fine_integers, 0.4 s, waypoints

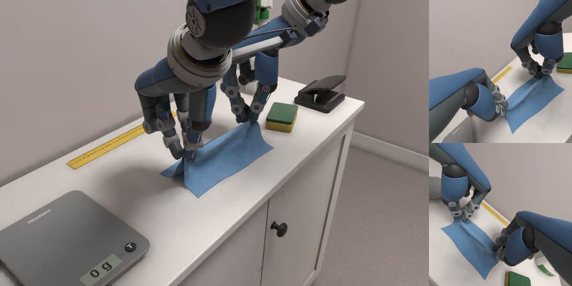R 752 -41 83, 0 0 -100, 98 20 0, 0, tips 26 62 198, 42 82 200, 11 83 199, -19 69 90. L 758 150 83, 0 0 -100, -97 24 0, 0, tips 26 -63 199, 43 -81 200, 11 -84 200, -19 -69 90. Camera 341 564 472, 54 -64 -55, -77 -64 -1
75241,-4056,8304,19850,24341,19,0,2572,6216,19831,4230,8164,20034,1090,8309,19938,-1851,6920,9001,75839,14987,8293,19355,-24742,40,0,2575,-6347,19869,4305,-8144,20044,1114,-8366,19989,-1860,-6860,9012

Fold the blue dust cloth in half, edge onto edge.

69226,-3941,12493,19855,24372,-51,0,2908,8531,19037,3841,6944,19611,996,7345,19453,-1849,6929,9001,69837,15158,12519,19261,-24835,-58,0,2887,-8848,18986,3924,-6955,19596,1005,-7318,19423,-1855,-6820,9015
